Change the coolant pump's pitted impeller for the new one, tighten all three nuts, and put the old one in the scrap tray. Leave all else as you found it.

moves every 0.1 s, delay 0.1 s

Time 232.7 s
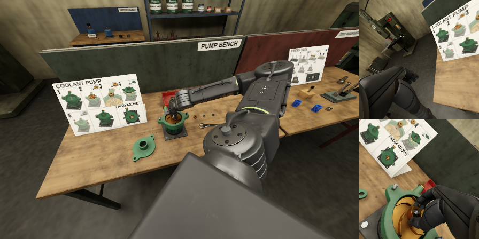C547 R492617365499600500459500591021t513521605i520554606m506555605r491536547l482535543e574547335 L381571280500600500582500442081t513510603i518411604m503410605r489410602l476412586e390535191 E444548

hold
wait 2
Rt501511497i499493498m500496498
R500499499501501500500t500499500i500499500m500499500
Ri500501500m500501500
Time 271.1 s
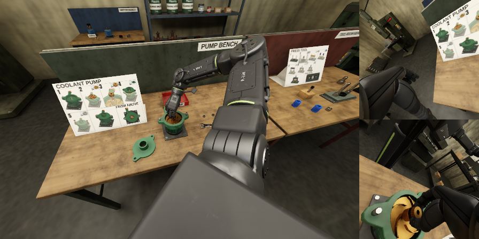C547 R492615364485599507460500408020t512521604i520554605m505553605r492533553l482533548e554535344 L381572280500600500582500442081t513510603i518411604m503410605r489410602l476412586e391535191 E444548

R498498498495563495500t501511497i499492498r500500498
R499498499494566496500t502514497m499493498r500500498l500500498
R499498500493567497500t502516496i499493498m499493497r500500498l500500498
R500499500493567499500t503517496r500500498
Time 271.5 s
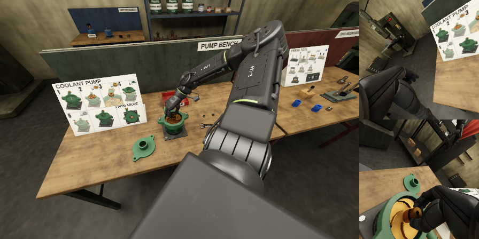C547 R491615364497600507409500458020t512519604i520552605m505551605r492533551l482533546e559526339 L381571280500600500582500442081t513510603i518411604m503410605r489410602l476412586e390535191 E444548

R501499500493566500500r500501498l500500498
R502499500493566501500l500501498
R502499500493566502500
R502499499494566504500
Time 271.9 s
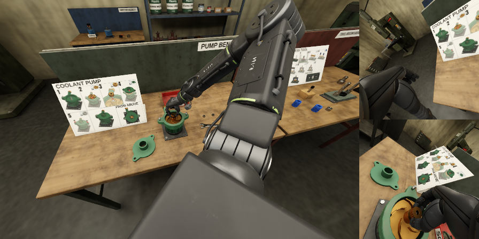C547 R491615365499600500406500534019t511520604i520552605m505551605r492534549l482534544e557515335 L381572280500600500582500442081t513510603i518411604m503410605r489410602l476412586e390535191 E444548

R502499499495566505500t504516496r499501499l500501499e484493503
R503499498496566506500
R503500497496566506500e486509511
R502500497498566507500e488520516
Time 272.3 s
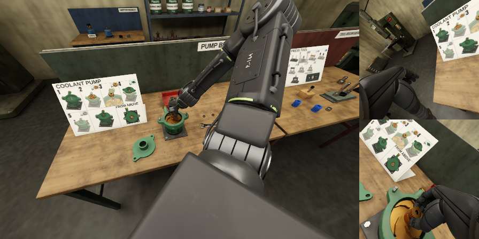C547 R492615365491600497457499590019t512520604i521552605m505551605r491535548l482535543e552512336 L381572280500600500582500442081t513510603i518411604m503410605r489410602l476412586e390535191 E444548

R501499496499564507500r500501499e487526519
R501499496500549505500e490524516
R500500497500528503500t503514497m500495498
Rt501506499i499497499m500498499
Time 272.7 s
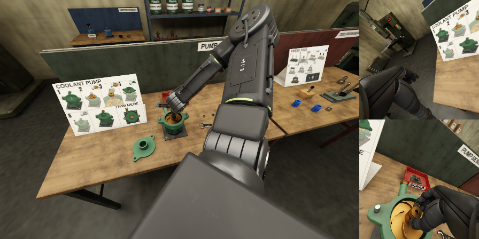C547 R493615365484599504523500597019t512520604i521552605m505551605r491536547l482535543e549519341 L381572280500600500582500442081t513510603i518411604m503410605r489410602l476412586e390535191 E444548

R499499498500502501500t500499500i500500499m500501500r500499501
R500499498500499501500t500498500i500501500m500501500
R500499498500496500500t500498500i500501500m500501500
R499499499500481498500t500498500i500502500m500502500e503491495
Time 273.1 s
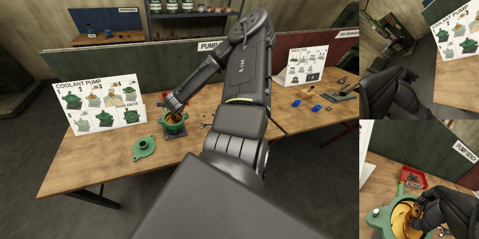C547 R493615365483598505528500596022t511519604i521554605m504553605r491535548l482535543e548520342 L381571280500600500582500442081t513510603i518411604m503410605r489410602l476412586e390535191 E444548

R498499500500460496500t500496500i500505500m500505500
R498499500501444494500t501493500i500510500m500512500r500500503l500499503e507476485
R498498499502436493500t501496500i499509500r500499503l501498503
R499498498503433492500m501506500l500499505
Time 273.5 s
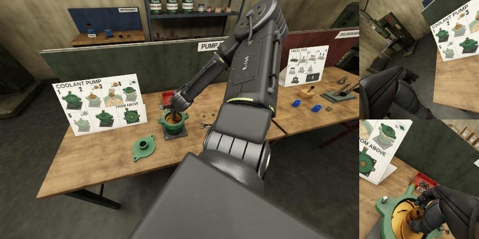C547 R492615365489599498473499596038t512513604i521563605m504563605r492534550l482534545e551514337 L381572280500600500582500442081t513510603i518411604m503410605r489410602l476412586e390535191 E444548

R499498498504433493500t500501500r500499504l500499503
R500499498505433494500r500500504
R501500497506433495500t500501500l500500501
R501500497507433497500r500500502l501500501
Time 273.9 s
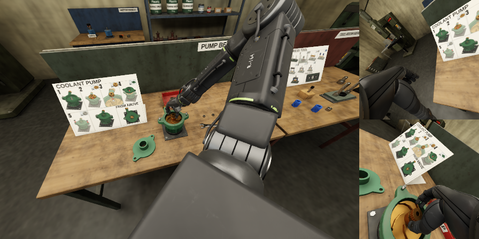C547 R491615365498600497418499558039t512514604i520565605m505565605r492534554l482533548e554512335 L381572280500600500582500442081t513510603i518411604m503410605r489410602l476412586e390535191 E444548

R502499496507433498500l501500501
R502499496507432500500r500500501l501500501e511530510
R502499497507432501500l500500501e508535512
R502499498507433503500l500500501
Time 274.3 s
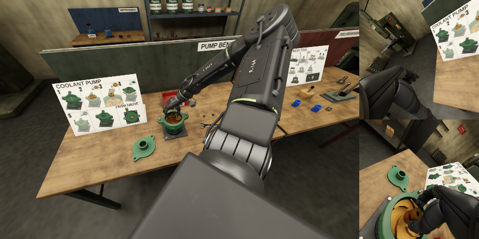C547 R491615364499600505402500482038t512514604i520565605m505565605r492534555l482533549e558519337 L381572280500600500582500442081t513510603i518411604m503410605r489410602l476412586e390535191 E444548

R503499498507433504500
R503499499506433505500
R504499500504435505500e481531517
R504499500502452504500
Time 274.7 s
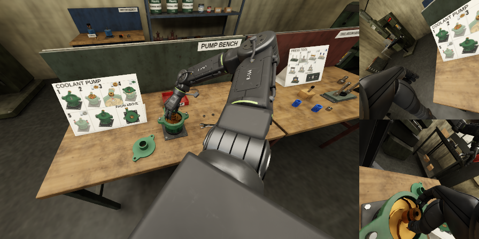C547 R491614363487599508452500413038t512514604i520565605m505565605r492534555l482533550e557534343 L381571280500600500582500442081t513510603i518411604m503410605r489410602l476412586e390535191 E444548

R503499499501474503500t500502500i500499500m500499500
R501499498t500505500i500495500m500495500
R501499498500499501500
R500499498500502500500t500505500i500495500m500495500
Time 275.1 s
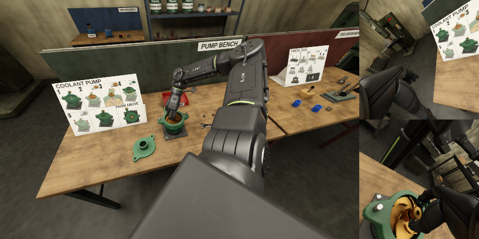C547 R492615363483598505473500404033t512517604i520562605m505562605r492534555l482533550e554536344 L381572280500600500582500442081t513510603i518411604m503410605r489410602l476412586e391535191 E444548

R500499499500503500500t500504500i500495500m500495500
Rt500499500i500495500m500495500
Ri500495500m500495500
Ri500495500m500495500
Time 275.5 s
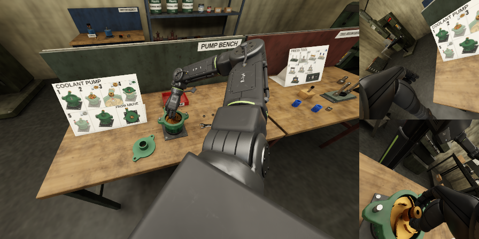C547 R492615363483598505470500405025t512519605i520556605m505556605r492534555l482533550e554537344 L381572280500600500582500442081t513510603i518411604m503410605r489410602l476412586e390535191 E444548

Ri500495500m500495500
Ri500500499m500495500
Rt501504499i500498499m500499499
R501499499500508499500t501510498i499496498m500497498r500500499l500500499
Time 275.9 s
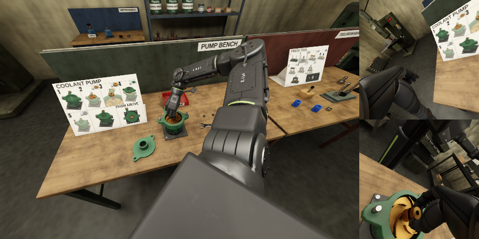C547 R492615363483598505470500405023t512517605i520554605m505552606r492534555l482533550e554537345 L381572280500600500582500442081t513510603i518411604m503410605r489410602l476412586e390535191 E444548

R501499499499528497500t501512498i499494499m500496498r500500497l501500498e515497493
R500498498498548495500t501510498
R499498498496560495500i499494499m499494498l501500498
R499498499495565496500t502511497i499493498m499494497r500500498l500500498
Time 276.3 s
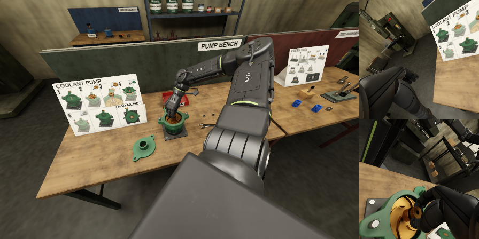C547 R492615363490599509439501420020t512520604i520553605m506552605r492534553l483533548e558535342 L381572280500600500582500442081t513510603i518411604m503410605r489410602l476412586e390535191 E444548

R499498500493567497500t503513497i499493498m499494497r500500498
R500498501493567498500t503515497r500500498l500500498
R501499501493567499500r500500498
R502498501493567500500m500495498r500500498l500501498
